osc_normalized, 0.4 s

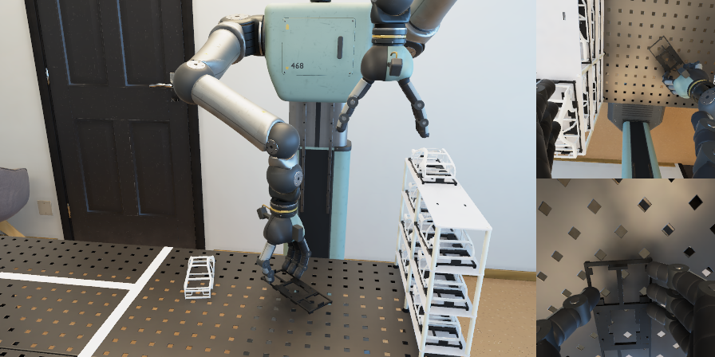R 543 -47 49, 0 -1 -100, -73 68 -1, 45, tips 0 -35 145, 23 28 146, 0 28 146, -23 28 146. L 585 145 405, 0 0 -100, 0 -100 0, 126, tips 0 76 145, 23 -74 147, 0 -74 147, -23 -74 147. Camera 1452 57 594, -93 -14 -33, -15 99 0

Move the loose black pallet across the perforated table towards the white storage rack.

[-0.026, 0.061, -0.054, -0.003, 0.002, -0.024, 0.52, 0.000, 0.000, 0.000, 0.000, 0.000, 0.000, 0.000, 0.000, 0.000, 0.000, 0.000, 0.000, 0.000, 0.000, 0.000, 0.000, 0.000, 0.000, -1.00, 0.000, 0.000, 0.000, 0.000, 0.000, 0.000, 0.000, 0.000, 0.000, 0.000, 0.000, 0.000]
